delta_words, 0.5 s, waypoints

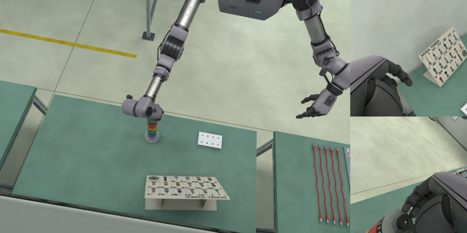R -4 1128 505, 0 100 -1, 92 0 39, 28, tips 15 25 125, 22 68 126, 5 68 125, -11 40 66, -27 38 59. L 671 898 462, -22 97 12, 38 -3 93, 48, tips 15 -3 124, 24 -90 126, 5 -43 74, -11 -40 66, -27 -38 59. Base. Camera 1452, 9 91 41, 99 -10 0

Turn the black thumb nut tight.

R away 1 cw 7 close 22t500506500i500495499m500497499r500500500l500500500 L right 0 open 1t500500500i500500500m500500500r500500499l500500500 B500500500
